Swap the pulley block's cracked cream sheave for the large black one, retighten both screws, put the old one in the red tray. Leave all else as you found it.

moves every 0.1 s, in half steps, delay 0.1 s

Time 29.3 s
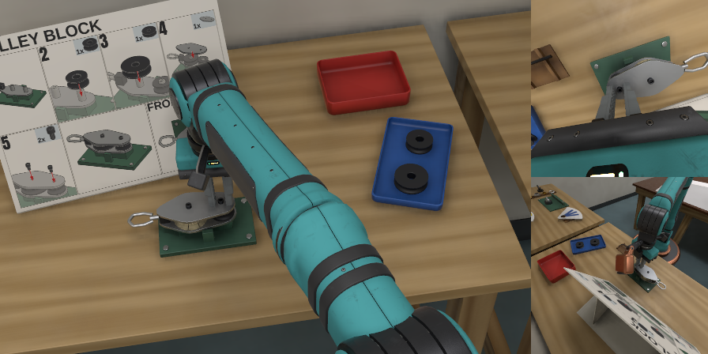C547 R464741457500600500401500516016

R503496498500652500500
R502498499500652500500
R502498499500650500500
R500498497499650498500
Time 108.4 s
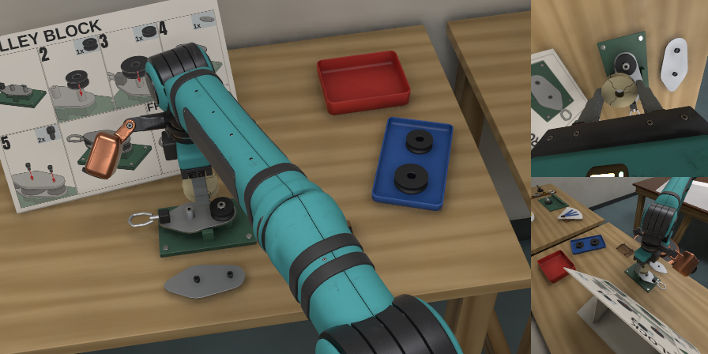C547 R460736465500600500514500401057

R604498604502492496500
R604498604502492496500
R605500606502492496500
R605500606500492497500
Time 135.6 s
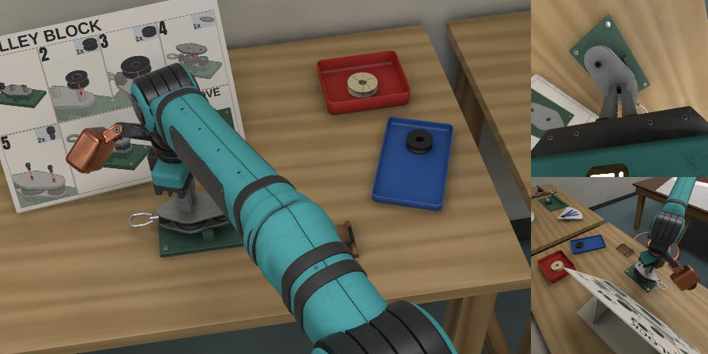C547 R451741456500600500455500411008

R502498496502652499500
R502498496502652499500
R503498498502650499500
R503498498502650499500
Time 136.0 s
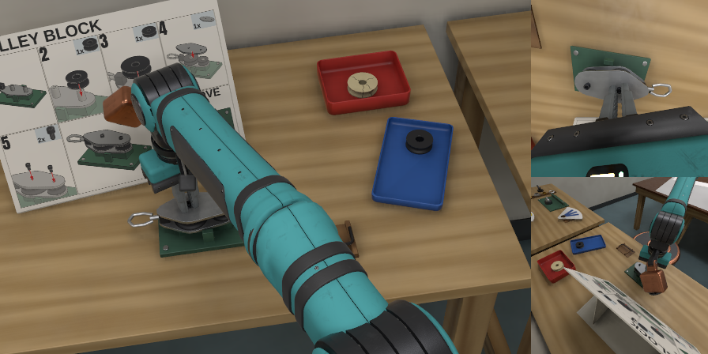C547 R451741456500600500404500471008

R503498498502650499500
R502498496502652499500
R502498496500652500500
R502498496500652500500
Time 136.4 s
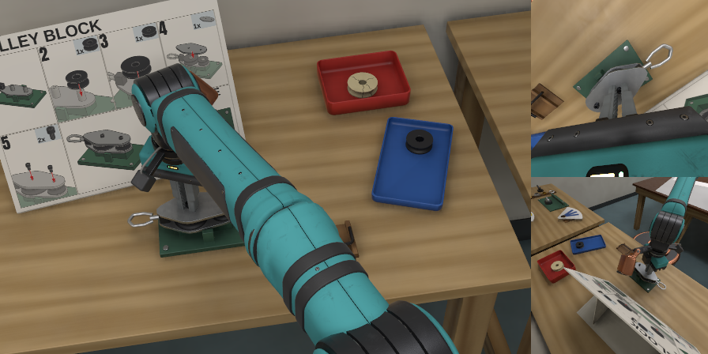C547 R451741456500600500413499550008

R502498496499652498500
R502498496499650498500
R502498496499650498500
R502498496500650500500
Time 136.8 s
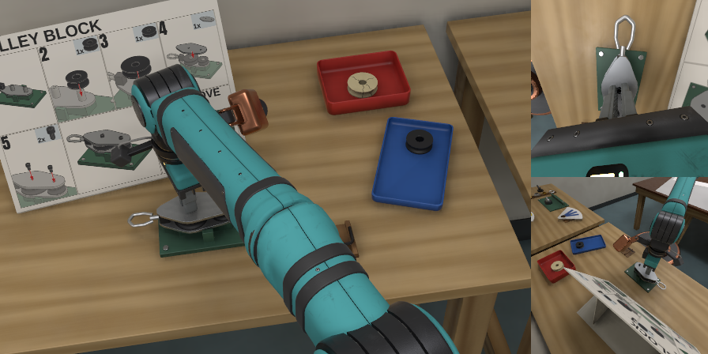C547 R451741456500600501477499597008

R502498496498652501500
R500498497498652501500
R500498497498630501500
R500498497498588501500
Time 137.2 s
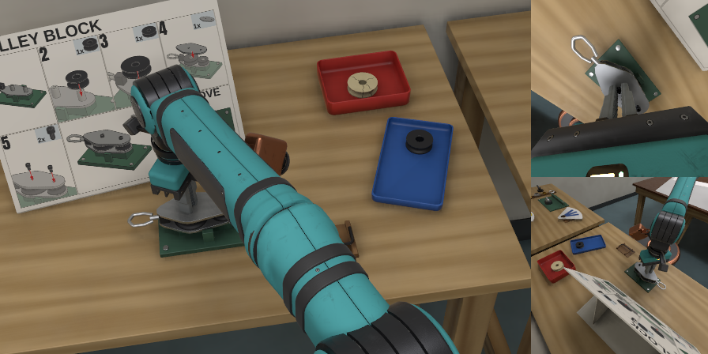C547 R451741456500600501555499583008

R500498497498524501515
R500498497498454501508
R502498499498400501500
R503496498500366500500
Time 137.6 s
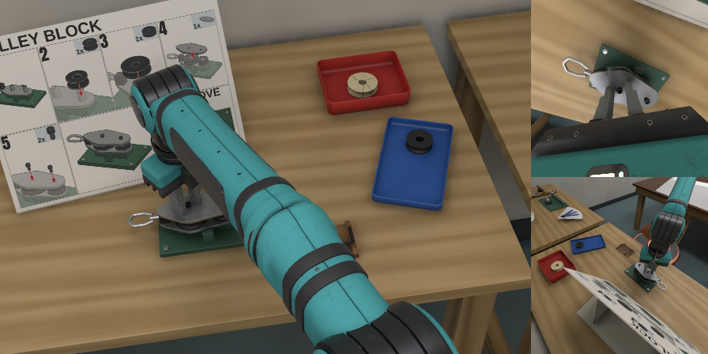C547 R451742456500600500565500576016

R503496498500354500500
R502496496502350499500
R500496497502350499500
R500496497500348500500
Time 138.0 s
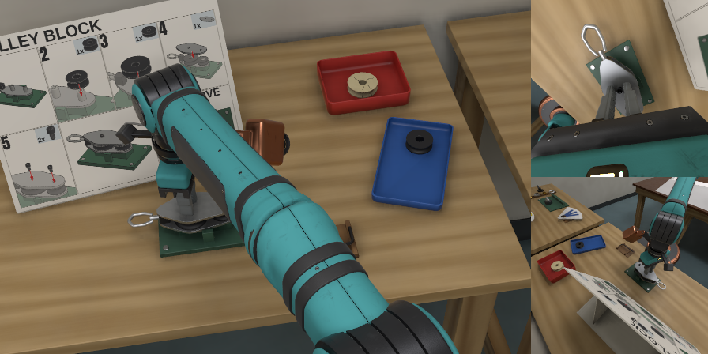C547 R451741456500600500493500600016

R502496499500348500500
R502496499501348502500
R502498499501350502500
R500496497501350502500
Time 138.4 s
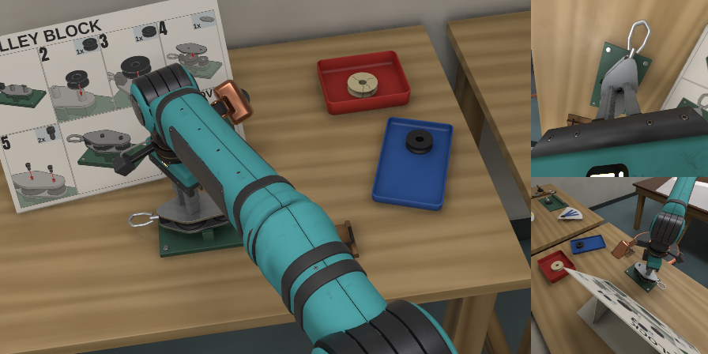C547 R451741456500600500423501563016

R500496497501350502500
R500496497500348500500
R503496498500348500500
R503498498500348500500
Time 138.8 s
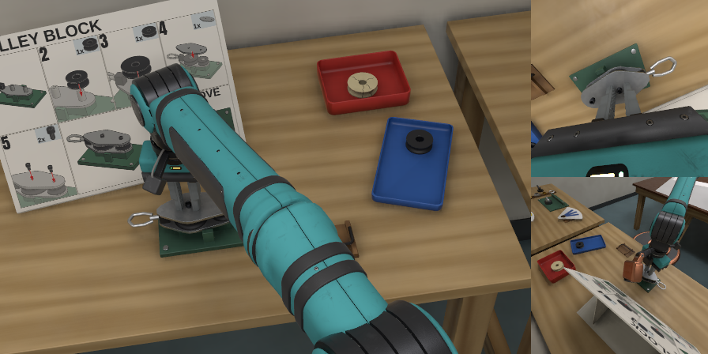C547 R451741456501600500401501487016

R502498499498348501500
R500496497498350501500
R500496497498350501500
R500496497498350501500
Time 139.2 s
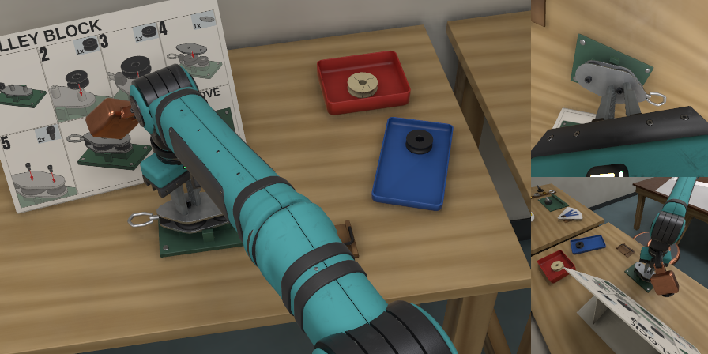C547 R451741456501600500441500419016

R502496499498348501500
R502496499498348501500
R502496499498348501500
R502496499500350500500
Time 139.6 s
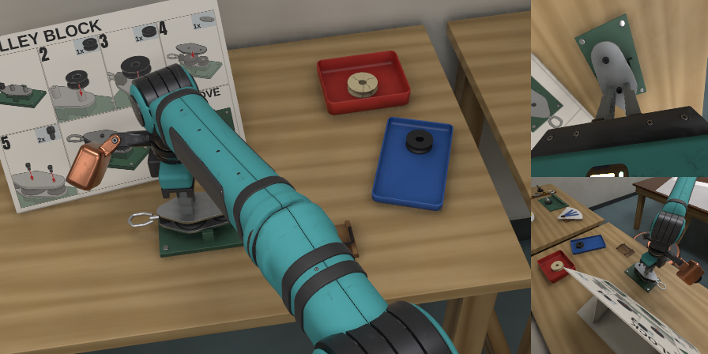C547 R451741456500600500519500402016

R502498499500350500500
R500498497500350500500
R500498497500356500500
R502496496500394500500
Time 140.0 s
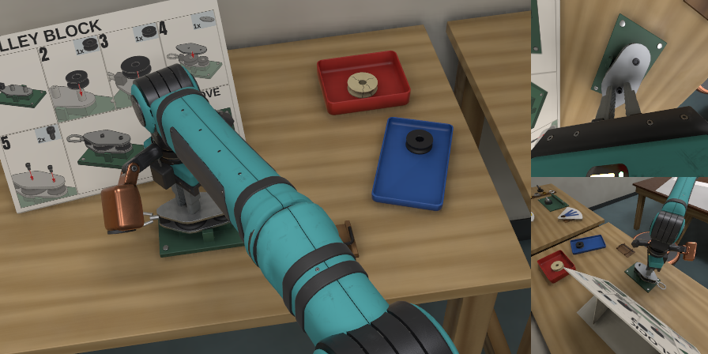C547 R451741456500600500584500446016

R503496498499446498484
R502496499499520498500
R502496499499582498500
R502498499500624500500
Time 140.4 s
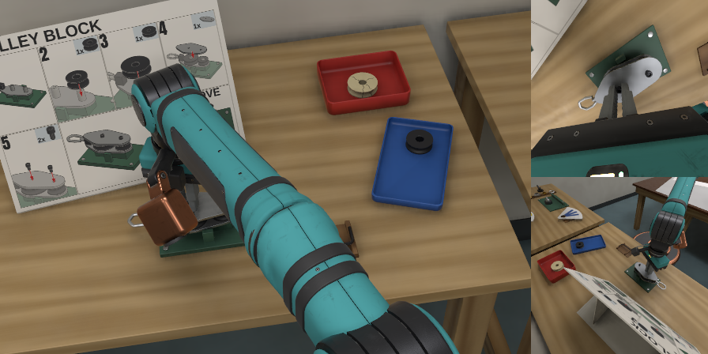C547 R451741456500600500595500470008

R502498499500644500500
R502498499500650500500
R503498498500652500500
R503498498502652499500
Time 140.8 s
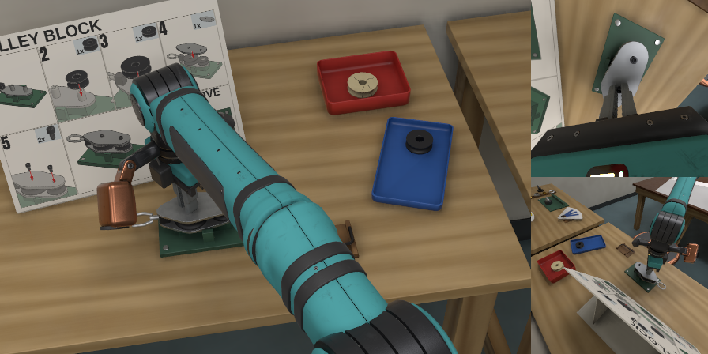C547 R451741456500600499550499413008

R503498498503654500500
R503498498502654499500
R503498498502654499500
R503498498502652499500
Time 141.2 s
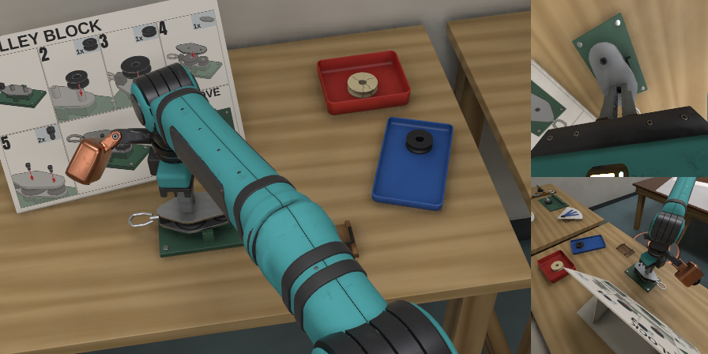C547 R451741456500600499471499404008

R503498498502652499500
R503498498502652499500
R503498498502654499500
R502498496502654499500
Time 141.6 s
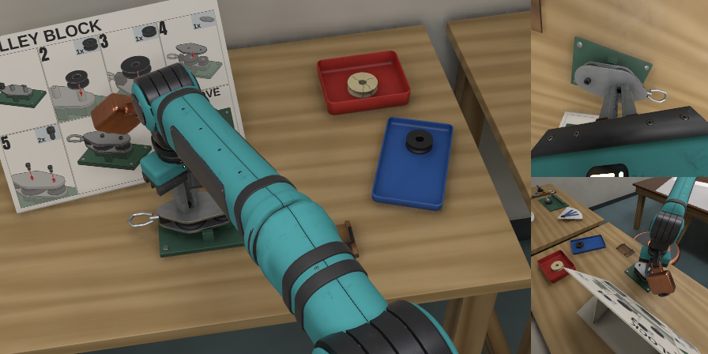C547 R451741456499600500411499455008

R502498496502654499500
R502498496502652499500
R502498496499652498500
R502498496499652498500
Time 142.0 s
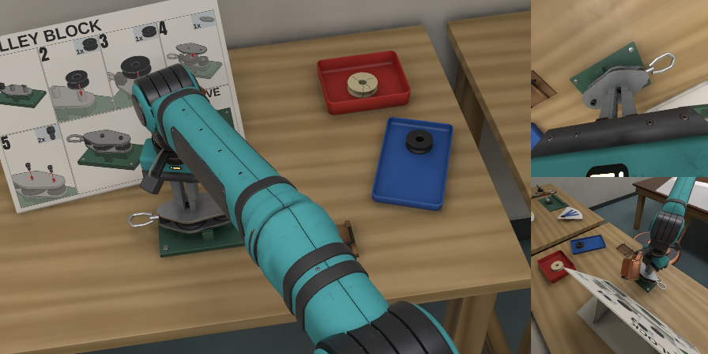C547 R451741456499600501406499534008

R502498496499654498500
R502498496499654498500
R502498496500652500500
R502498496500650500500
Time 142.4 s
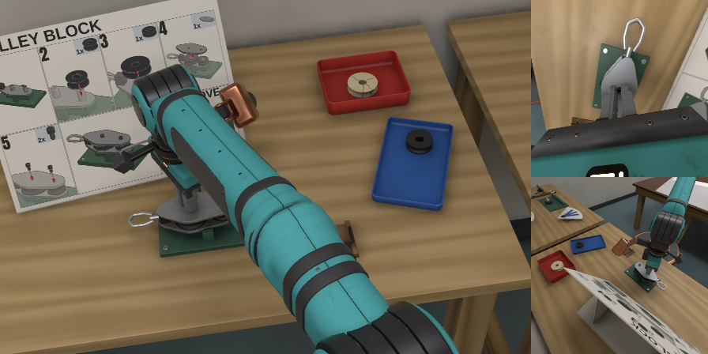C547 R451741456500600501462499592008

R500498497500650500500
R500498497498650501500
R500498497498652501500
R500498497498624501500
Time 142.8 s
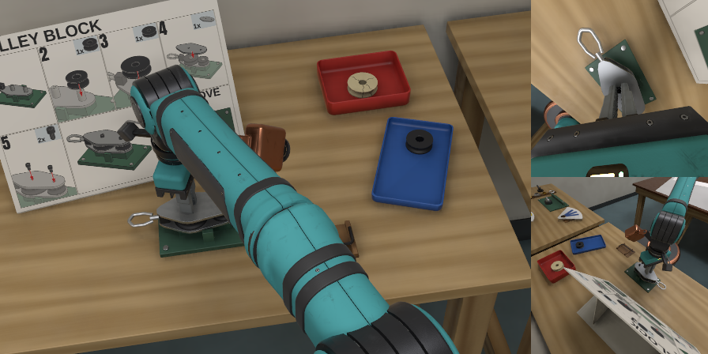C547 R451741456500600501541499591008

R500498497498580501500
hold
hold
hold
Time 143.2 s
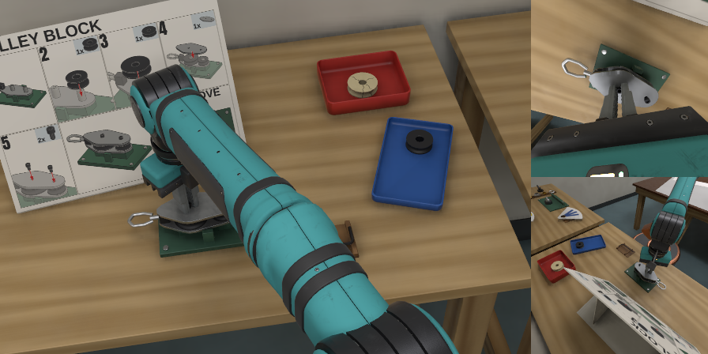C547 R451741456500600500576499565008

hold
R502498499500492500515
R502498499500454500508
R502498499500410500500
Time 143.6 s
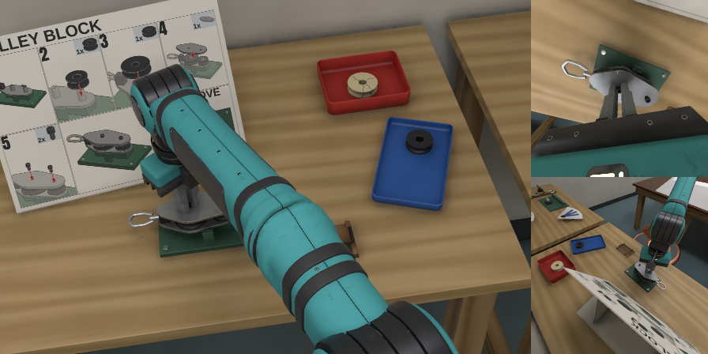C547 R451741456500600500575500566019

R500496497500374500500
R502496496500358500500
R502496496500352500500
R500496497500350500500
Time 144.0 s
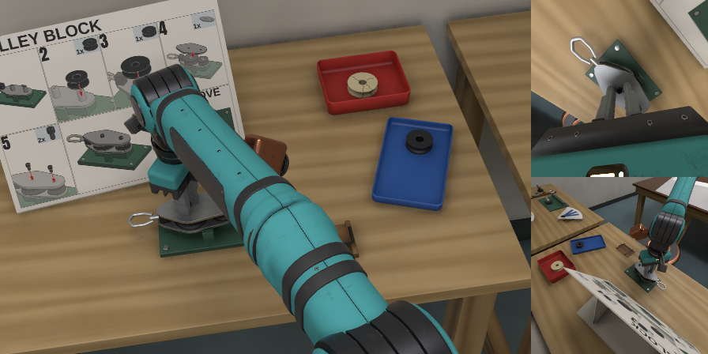C547 R451741456500600500521500598016

R502496499500348500500
R502496499500348500500
R502496499501348502500
R502496496501350502500
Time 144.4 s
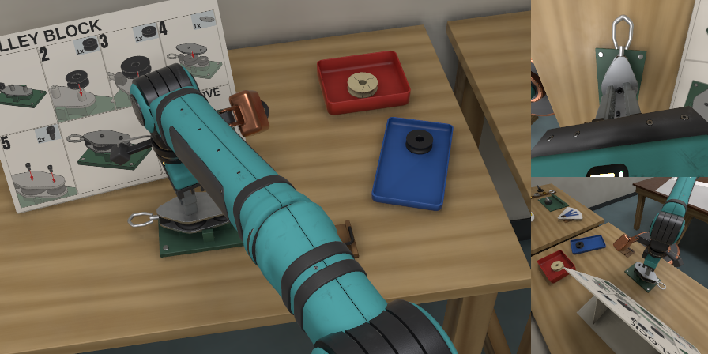C547 R451741456501600499444501583016

R502496496501350502500
R502498496501350502500
R502498499501348502500
R502496499500348500500
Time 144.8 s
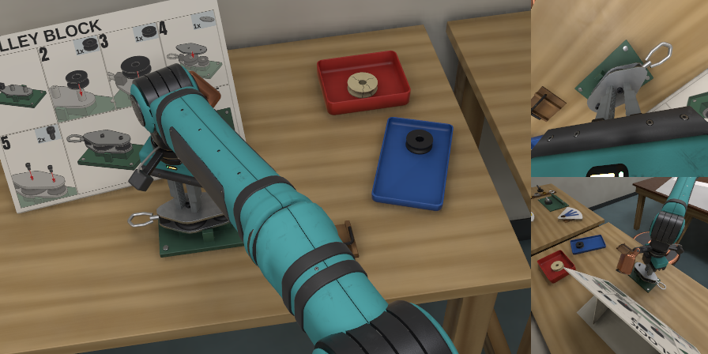C547 R451741456500600500401500516016

R502496499500348500500
R500496497500350500500
R500496497498350501500
R500496497498350501500
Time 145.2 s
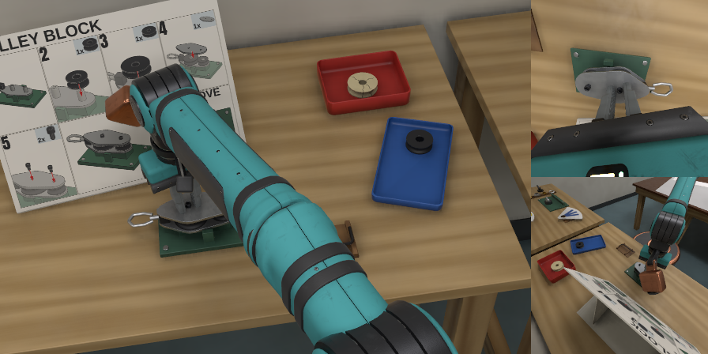C547 R451741456501600500421501439016

R502496499498348501500
R502496499498348501500
R502496499498348501500
R502496499500350500500
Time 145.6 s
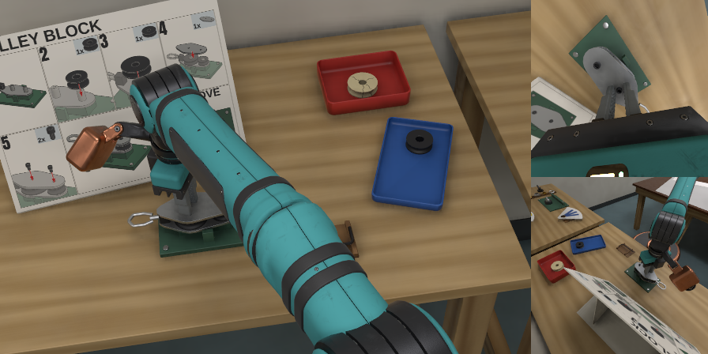C547 R451741456500600500491500400016

R502498499500350500500
R500498497500350500500
R500498497500348500500
R500496497499348498500
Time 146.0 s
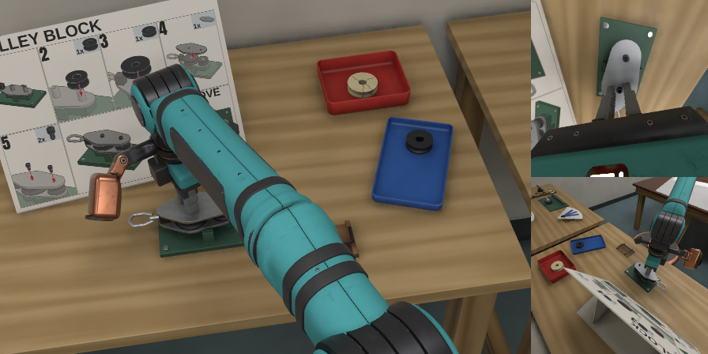C547 R451741456500600501566500425016

R503496498499348498500
R503496498499350498500
R502496499499370498500
R500496497500412500500
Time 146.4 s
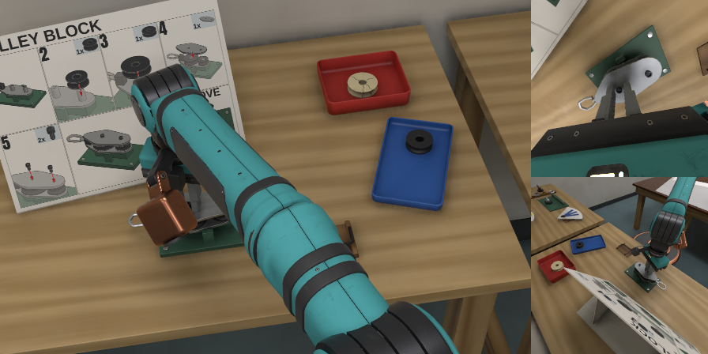C547 R451741456500600500600500496016

R500496497500474500484
R500498497500546500500
R500498497500602500500
R502498499500634500500
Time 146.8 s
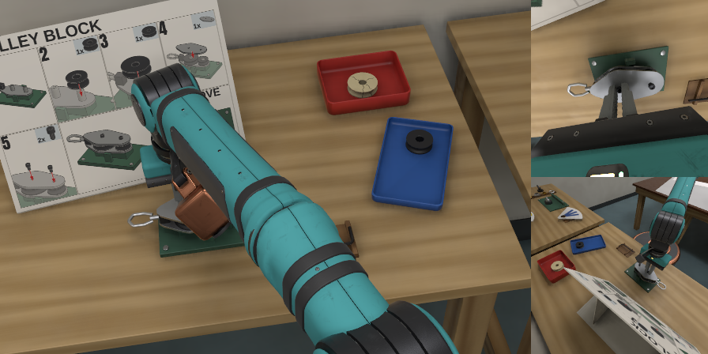C547 R451741456500600500600500509009

R502498499500648500500
R502498499500650500500
R503498498500652500500
R503498498500650500500
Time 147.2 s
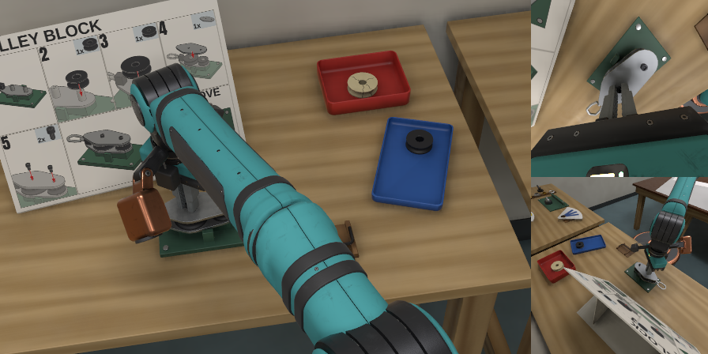C547 R451741456500600500577500436008

R503498498501652502500
R503498498503652500500
R503498498502652499500
R503498498502650499500
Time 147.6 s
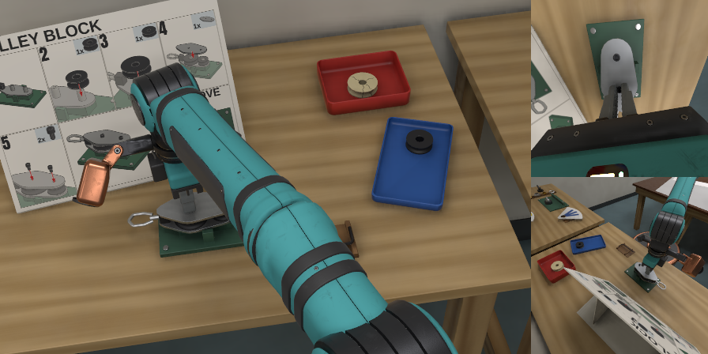C547 R451741456500600500506500400008

R503498498502650499500
R503498498502650499500
R503498498502652499500
R502498496502652499500
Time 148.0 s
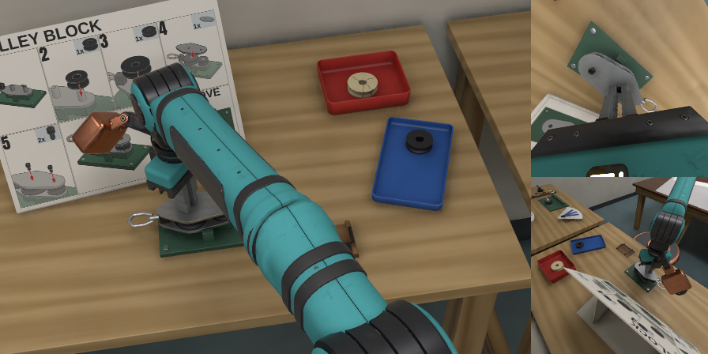C547 R451741456500600499432500427008

R502498496502652499500
R502498496502650499500
R502498496502650499500
R503498498502650499500
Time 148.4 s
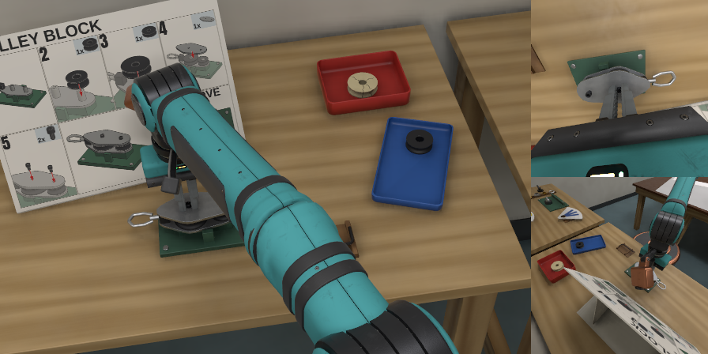C547 R451741456500600500400500499008

R502498496500652500500
R502498496499652498500
R502498496499652498500
R502498496499650498500
